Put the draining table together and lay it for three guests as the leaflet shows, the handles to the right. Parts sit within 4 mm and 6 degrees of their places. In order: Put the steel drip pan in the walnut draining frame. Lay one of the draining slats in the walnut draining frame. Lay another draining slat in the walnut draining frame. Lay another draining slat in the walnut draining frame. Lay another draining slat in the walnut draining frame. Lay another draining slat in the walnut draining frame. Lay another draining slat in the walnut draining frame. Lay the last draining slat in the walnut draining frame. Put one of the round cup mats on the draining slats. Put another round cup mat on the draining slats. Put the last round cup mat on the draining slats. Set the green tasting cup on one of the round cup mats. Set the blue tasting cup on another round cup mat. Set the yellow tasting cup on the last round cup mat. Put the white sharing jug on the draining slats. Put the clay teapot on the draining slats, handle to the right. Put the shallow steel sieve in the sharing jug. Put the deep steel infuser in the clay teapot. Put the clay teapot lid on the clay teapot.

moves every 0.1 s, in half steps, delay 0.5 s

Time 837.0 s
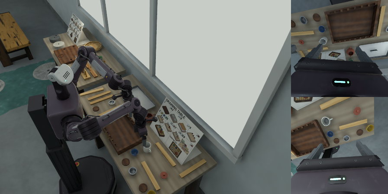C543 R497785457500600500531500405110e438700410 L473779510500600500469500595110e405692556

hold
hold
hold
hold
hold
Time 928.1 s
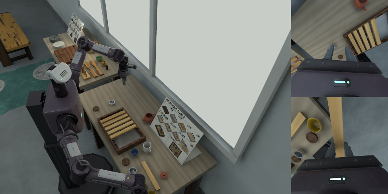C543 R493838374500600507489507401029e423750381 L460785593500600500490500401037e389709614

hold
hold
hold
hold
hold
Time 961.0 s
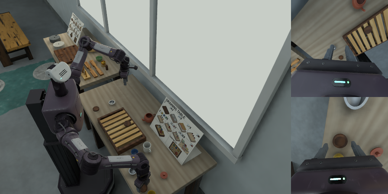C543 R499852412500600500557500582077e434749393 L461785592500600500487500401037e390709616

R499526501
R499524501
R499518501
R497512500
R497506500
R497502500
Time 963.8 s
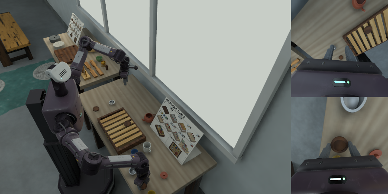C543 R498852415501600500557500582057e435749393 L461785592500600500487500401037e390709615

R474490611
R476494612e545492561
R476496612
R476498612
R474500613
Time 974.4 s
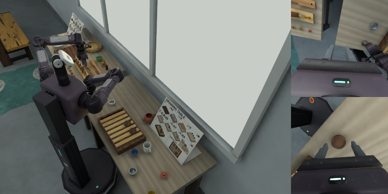C543 R388852592500600500508500600077e448748568 L365785654500600500564500423037e300709617

R500506497
R500504497
hold
hold
R501498499500500500474
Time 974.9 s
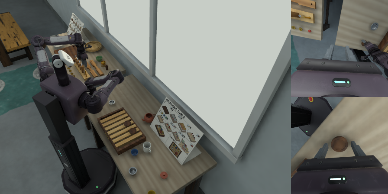C543 R389858591500600500508500600077e448752569 L365785654500600500564500423037e300709617

hold
hold
hold
hold
hold
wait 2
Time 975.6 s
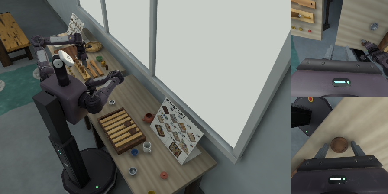C543 R389860591500600500507500600077e448753569 L365785654500600500564500423037e300709617

R500500497501500499492
hold
hold
hold
hold
hold
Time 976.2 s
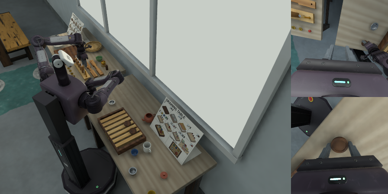C543 R389860591500600500508500600057e448753569 L365785654500600500564500423037e300709617

hold
R503478497
R508454494e518468492
R526432483e536450481
R546422472e556446467
R569430462e569450452
R588450452e580458437
R597468447e586470424
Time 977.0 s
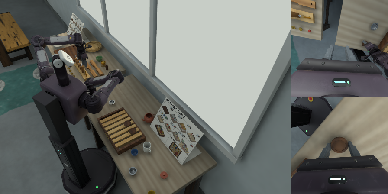C543 R389858591501600500508500600057e448752569 L365785654500600500564500423037e300709617

R601480443e585480413
R601490443e578488406
R601498443e566488401
R602500446
R599502446
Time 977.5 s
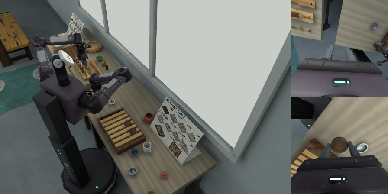C543 R406840582501600501507499600057e464738558 L365785654500600500564500423037e300709617

R590504449
R577504456
R555506468500500500500
R534506480
R521506489e504516480
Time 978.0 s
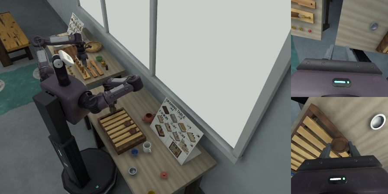C543 R435838567500600500507500600057e485734530 L365785654500600500564500423037e300709617

R510506495e505518488
Re501512499
R500500497
hold
hold
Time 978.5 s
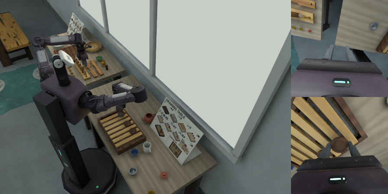C543 R451840558500600501507499600057e492738507 L365785653500600500564500423037e300709617

hold
hold
hold
R499498501
hold
hold
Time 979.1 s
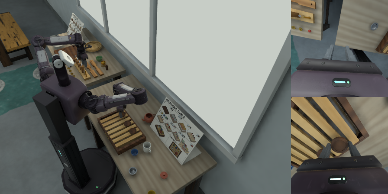C543 R452841558500600500507500600057e493740505 L365785654500600500564500423037e300709617

hold
R497510497
R498518496
R498520496
R498518496
R499514499
R500508500
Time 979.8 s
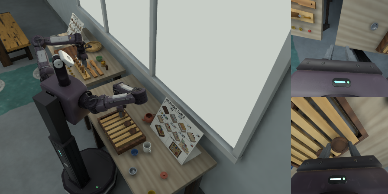C543 R452841558500600500507499600057e493740505 L365785654500600500564500423037e300709617

hold
hold
hold
hold
hold
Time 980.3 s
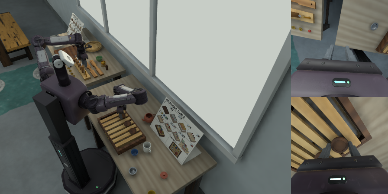C543 R452846558500600500507500600057e493742507 L365785654500600500564500423037e300709617

R498502496
R498504496499500501514
R498502496499500501513
hold
hold
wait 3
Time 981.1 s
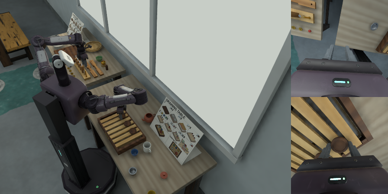C543 R452847558500600500507500600057e493743507 L365785654500600500564500423037e300709617

hold
R513484501501492499500
R530468505501480499500
R559466512500462500500
R585472519500446500503
R596480521500438500500e496484483
R601488522499436499500
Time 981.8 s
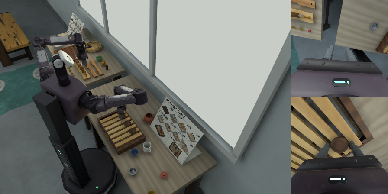C543 R452847557500600500507500600070e493743507 L365785654500600500564500423037e300709617

R602492524499434499496
R602494524500434500500e502508504
R601496522501434499500
R600498519501434499505
R603498522501432499500e501506533
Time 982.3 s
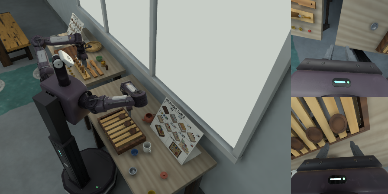C543 R469839562500600500468500595072e493739499 L365785653500600500564500423037e300709617

R602502524500432500500e500510545
R601506522500434500500e498512554
R598508522501436499500e495516560
R589512520501442499500e494526561
R576516517500450497500e491534564
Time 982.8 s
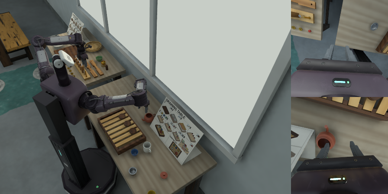C543 R498838568500600500419500558068e493739501 L365785653500600500564500423037e300709617

R553520510500462497500e492534551
R532518507501476499500
R514514502501488499500
R504510501
R500506497
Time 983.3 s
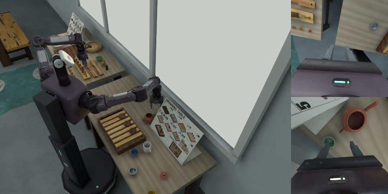C543 R523840575499600500400499506068e492743514 L365785654500600500564500423037e300709617

hold
hold
hold
hold
hold
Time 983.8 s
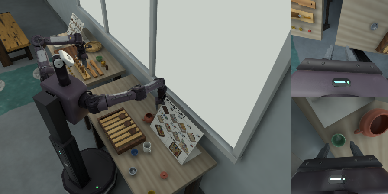C543 R535846577500600500402500481068e490749522 L365785653500600500564500423037e300709617

R497496497
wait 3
R500514497
R501528496
R501536496
R500536497e495534517
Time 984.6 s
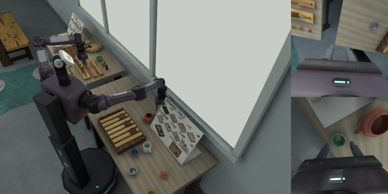C543 R535846577500600500402500481068e491749522 L365785653500600500564500423037e300708617

R498528496e495532514
R498520496500500500500e494524513
R497510497
R496502499
hold
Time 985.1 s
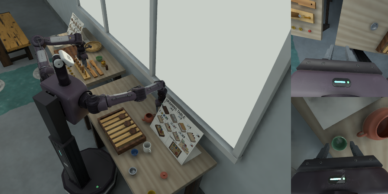C543 R535851577500600500402500481068e490752523 L365785653500600500564500423037e300708617

R497498497500500500480
hold
hold
hold
hold
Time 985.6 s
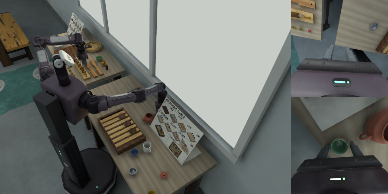C543 R535856577500600500402500481068e490756524 L365785653500600500564500423037e300709617

hold
hold
R497498497500500500495
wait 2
R496476499
R489452501500502500500
R471426506500506500500
R448414513500510500500
R422422522500514500500
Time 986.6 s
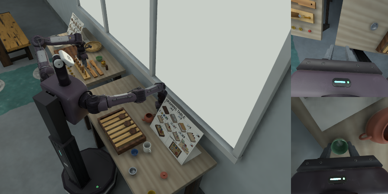C543 R535856577500600500402500481052e490756524 L365785653500600500564500423037e300709617

R401442527500516500500
R391462532500520500500e497474500
R387480534499522501500e494478516
R384492534499520501500e492486527
R383496533500520500500e489486533
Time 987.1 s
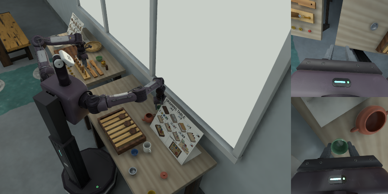C543 R529842578500600500401500485052e492748518 L365785653500600500564500423037e300709617

R383498533500522500500e488492538
R386502532501522501500e483492549
R398506530501520501500e480486549
R415506524500516500500e480496549
R440508516499510501500e487506536
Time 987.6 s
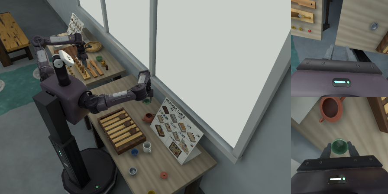C543 R503833586500600500400500502052e491742517 L365785654500600500564500423037e300709617

R464510508501506501500e491506522
R485506502501504501500e495506512
hold
hold
R500498497
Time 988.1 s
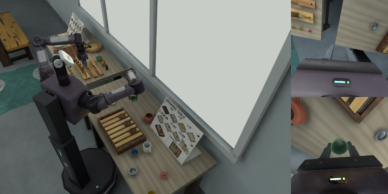C543 R472834596501600500402501522052e487739528 L365785654500600500564500423037e300709617

hold
hold
hold
R503500497
hold
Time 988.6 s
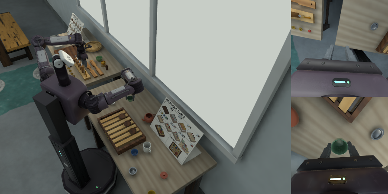C543 R467836597500600500403500525052e486740531 L365785654500600500564500423037e300709617

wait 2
B500500497
B499499489
B497497476
B495496464
B494495453
R500498494 B493494444
B492493436
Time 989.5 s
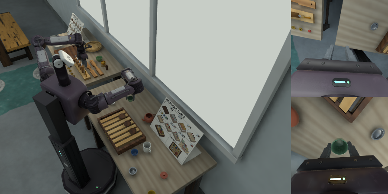C543 R467836597500600500403500525052e486740530 L365785654500600500564500423037e300709617

B491493430
B490493427
B490493425
B491492426
B491492428
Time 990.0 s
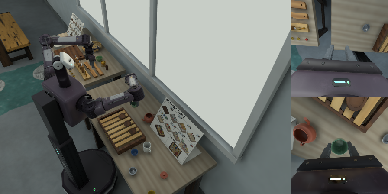C543 R478836577500600500408500539052e487740508 L386785648500600500552500415037e316709622

B491493433
B492494440
B494495449
B495496459
B496497470
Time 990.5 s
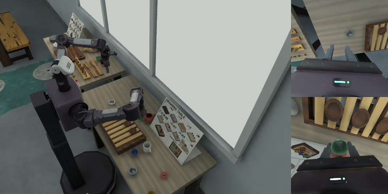C543 R491836536500600500423500563052e480740467 L422785630500600500526500404037e348709624

B498498482
hold
hold
hold
hold
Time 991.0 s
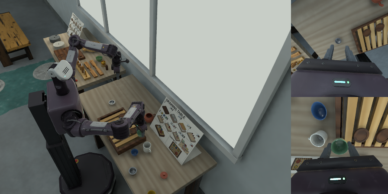C543 R492836502500600500438500579052e467740438 L445785609500600500505500400037e371709619

hold
hold
hold
hold
R488488513500504500500
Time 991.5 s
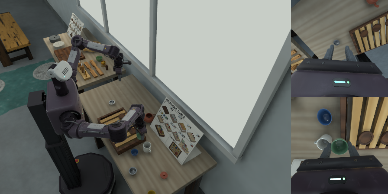C543 R492836498500600500441500580052e465740434 L448785606500600500502500400037e375709618

R475480534500508500500
R457480561500512500500e506480551
R443486583500518500500e507480570
R433490593500520500500e508496579
R432494598500520500500e505504585
